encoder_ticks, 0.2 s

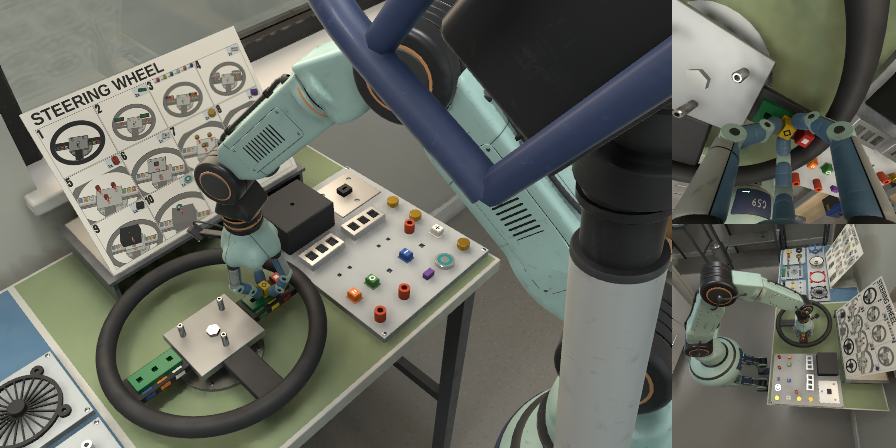R joints -12 29 98 -7 46 110, 481 91 67, -1 -5 -100, -6 -100 6, 16, tips 0 -11 146, 16 9 147, -16 9 147. Torso joints 255. Base. Camera -84 494 823, 51 -53 -68, -75 -66 -5
1914,2374,3168,1974,2570,3299,16,0,-11,146,16,9,147,-16,9,147,255,0,0,2048

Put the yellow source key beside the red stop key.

1914,2374,3168,1973,2570,3299,22,0,-15,146,19,11,147,-20,11,147,255,0,0,2048
